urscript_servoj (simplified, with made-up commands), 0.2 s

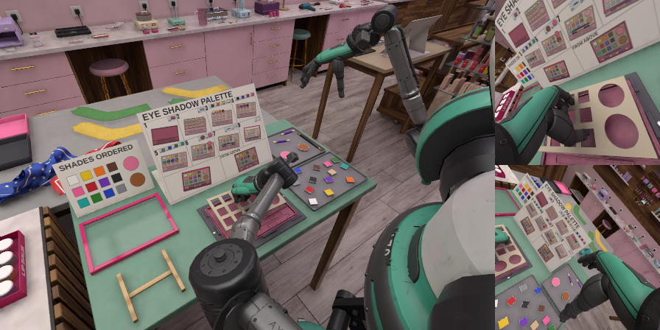R joints 6 54 41 117 64 -106 1, 363 -473 331, 0 0 -100, 100 0 0, 96, tips 15 -12 123, 21 106 124, 4 106 125, -13 107 122, -28 104 102. L joints 66 -12 -97 67 -150 75 -92, 440 -202 37, 0 0 -100, -100 5 0, 25, tips 16 -18 124, 16 -71 125, 6 -45 63, -10 -43 56, -22 -41 51. Torso joints 381. Base. Camera 171 262 658, 39 -65 -66, -85 -53 3
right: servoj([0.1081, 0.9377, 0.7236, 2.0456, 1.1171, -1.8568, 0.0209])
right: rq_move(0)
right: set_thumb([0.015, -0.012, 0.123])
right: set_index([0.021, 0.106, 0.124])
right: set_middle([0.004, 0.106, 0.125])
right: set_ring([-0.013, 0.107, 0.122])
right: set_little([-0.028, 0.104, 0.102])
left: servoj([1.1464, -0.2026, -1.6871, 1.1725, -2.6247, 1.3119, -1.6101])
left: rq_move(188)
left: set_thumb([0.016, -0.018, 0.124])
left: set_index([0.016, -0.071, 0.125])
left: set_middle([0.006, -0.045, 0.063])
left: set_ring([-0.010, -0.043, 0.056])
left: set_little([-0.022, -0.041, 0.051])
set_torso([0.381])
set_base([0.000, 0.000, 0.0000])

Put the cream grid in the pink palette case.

right: servoj([0.1101, 0.9398, 0.7236, 2.0456, 1.1186, -1.8582, 0.0225])
left: servoj([1.1351, -0.2064, -1.6751, 1.1642, -2.6392, 1.3147, -1.6183])
left: rq_move(228)
left: set_thumb([0.017, -0.032, 0.122])
left: set_index([0.017, -0.060, 0.122])
left: set_little([-0.021, -0.041, 0.051])
